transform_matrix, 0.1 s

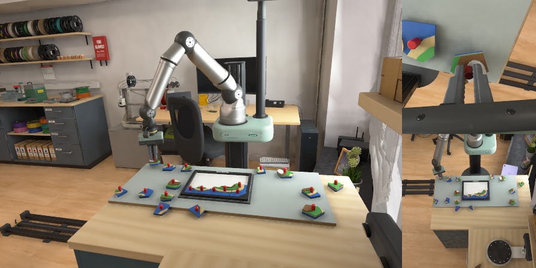R 383 -343 63, 0 0 -100, 31 -95 0, 10. Base. Camera 1441 170 544, -92 -24 -31, -23 97 -6
matrix: 0.951 0.310 -0.004 0.383 0.310 -0.951 0.000 -0.343 -0.004 -0.001 -1.000 0.063; gripper: 0.010
base: 0.000 0.000 0.000

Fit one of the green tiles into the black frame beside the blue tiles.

matrix: 0.942 0.335 -0.003 0.390 0.335 -0.942 -0.001 -0.330 -0.003 0.000 -1.000 0.086; gripper: 0.000
